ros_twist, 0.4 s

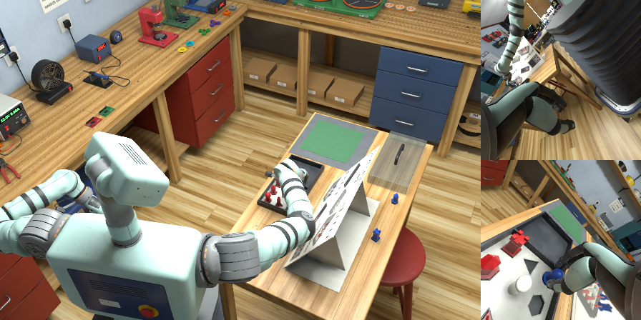R 639 -309 46, 3 -3 -100, 92 -39 4, 25, tips 12 21 105, 18 58 106, 3 59 106. L 301 300 112, 0 0 -100, 0 100 0, 26, tips 12 -20 105, 18 -59 106, 4 -58 105. Base. Camera -537 -433 1320, 69 20 -69, 22 -97 -6

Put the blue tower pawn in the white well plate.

right_twist: {linear: {x: -0.003, y: 0.005, z: 0.028}, angular: {x: 0.00, y: 0.00, z: 0.00}}
right_gripper: {position: 0.027}
right_thumb: {thumb_x: 0.000, thumb_y: 0.002, thumb_z: 0.000}
right_index: {index_x: 0.000, index_y: 0.000, index_z: 0.000}
right_middle: {middle_x: 0.000, middle_y: 0.000, middle_z: 0.000}
left_twist: {linear: {x: 0.000, y: 0.000, z: 0.000}, angular: {x: 0.00, y: 0.00, z: 0.00}}
left_gripper: {position: 0.026}
left_thumb: {thumb_x: 0.000, thumb_y: 0.000, thumb_z: 0.000}
left_index: {index_x: 0.000, index_y: 0.000, index_z: 0.000}
left_middle: {middle_x: 0.000, middle_y: 0.000, middle_z: 0.000}
cmd_vel: {linear: {x: 0.000, y: 0.000}, angular: {z: 0.000}}
